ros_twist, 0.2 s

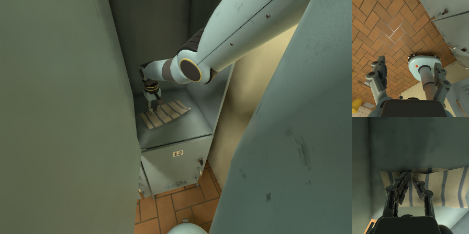R 488 -500 717, 5 -4 -100, -48 -88 1, 13. L 501 241 857, 0 0 -100, 0 -100 0, 104. Camera 112 -70 1221, 35 -62 -70, -87 -50 0

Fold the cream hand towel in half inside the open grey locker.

right_twist: {linear: {x: -0.029, y: -0.056, z: -0.003}, angular: {x: 0.01, y: 0.01, z: 0.00}}
right_gripper: {position: 0.046}
left_twist: {linear: {x: 0.000, y: 0.000, z: 0.000}, angular: {x: 0.00, y: 0.00, z: 0.00}}
left_gripper: {position: 0.104}
